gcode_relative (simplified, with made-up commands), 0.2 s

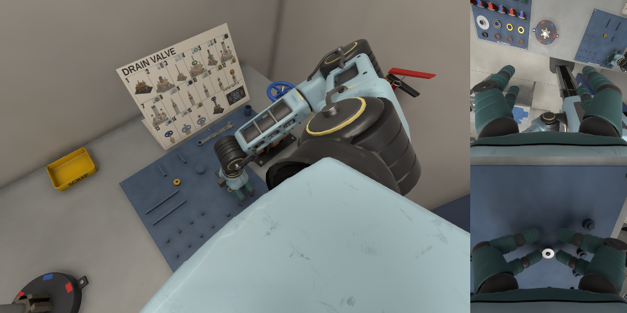R 276 -290 3, -2 -7 -100, -98 20 0, 19, tips 19 -17 109, 19 18 109, -19 18 109, -19 -17 109. L 394 240 580, 0 0 -100, 0 -100 0, 100, tips 19 58 131, 19 -58 131, -19 -58 131, -19 58 131. Base. Head -52 58. Camera 95 -55 668, 33 -42 -85, -79 -61 0

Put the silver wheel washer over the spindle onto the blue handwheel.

T1 G91 G1 X0.0 Y0.0 Z0.0 A0.0 B0.0 C0.0 S9.3
T1 M100 (thumb) 0.0 4.9 -0.1
T1 M100 (index) 0.0 -5.0 0.1
T1 M100 (middle) 0.0 -5.0 0.1
T1 M100 (ring) 0.0 5.3 0.0
T2 G91 G1 X0.0 Y0.0 Z0.0 A0.0 B0.0 C0.0 S99.6
